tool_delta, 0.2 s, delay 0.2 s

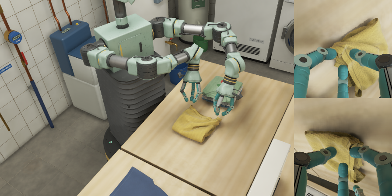R 132 1017 1137, -13 86 -49, 96 22 14, 26, tips 0 -21 146, 18 11 146, -18 11 147. L 258 1019 1031, -31 87 -37, -51 -49 -71, 26, tips 0 21 147, 18 -10 147, -18 -11 146. Base. Camera 1900, -6 65 75, 100 9 0

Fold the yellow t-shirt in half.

R497499495496505504499t500499501i500500500m500500500 L500502494507499498499t500500500i501500500m499500500 B500500500
